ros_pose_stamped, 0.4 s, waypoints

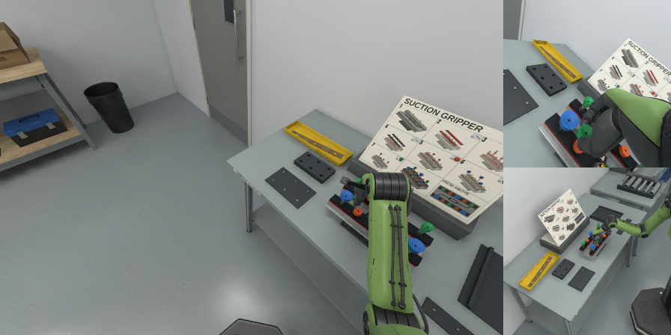R 551 -266 1031, 0 0 -100, 92 -39 0, 16, tips 16 29 124, 23 60 125, 6 61 125, -10 43 56. Base. Camera 128 13 1598, 66 11 -74, 17 -99 0
pose: {position: {x: 0.5508, y: -0.2657, z: 1.0314}, orientation: {x: 0.835, y: 0.551, z: 0.001, w: 0.000}}
gripper: {position: 0.0163}
thumb: {thumb_x: 0.0156, thumb_y: 0.0294, thumb_z: 0.1239}
index: {index_x: 0.0232, index_y: 0.0605, index_z: 0.1252}
middle: {middle_x: 0.0065, middle_y: 0.0610, middle_z: 0.1254}
ring: {ring_x: -0.0099, ring_y: 0.0428, ring_z: 0.0558}
base: {forward: 0.0000, left: 0.0000, turn_left: 0.000}

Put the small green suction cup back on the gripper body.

pose: {position: {x: 0.5147, y: -0.3247, z: 1.0321}, orientation: {x: 0.900, y: 0.436, z: -0.001, w: -0.002}}
gripper: {position: 0.0018}
thumb: {thumb_x: 0.0165, thumb_y: 0.0429, thumb_z: 0.1201}
index: {index_x: 0.0222, index_y: 0.0539, index_z: 0.1232}
middle: {middle_x: 0.0060, middle_y: 0.0535, middle_z: 0.1225}
ring: {ring_x: -0.0099, ring_y: 0.0424, ring_z: 0.0561}
